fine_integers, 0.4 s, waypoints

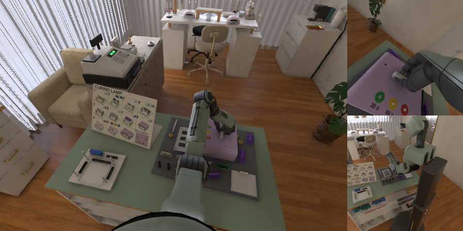R 642 -374 127, 0 -4 -100, -38 -92 4, 9, tips 19 43 148, 31 70 149, 8 71 149, -14 52 67. Base. Camera 110 -14 851, 69 -11 -72, -16 -99 0
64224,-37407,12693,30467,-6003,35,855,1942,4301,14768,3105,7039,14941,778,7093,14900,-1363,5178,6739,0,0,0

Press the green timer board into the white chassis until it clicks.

65024,-38069,12027,30389,-5987,165,0,2139,6100,14168,2920,6029,14638,705,6182,14496,-1361,5188,6742,14,0,-2
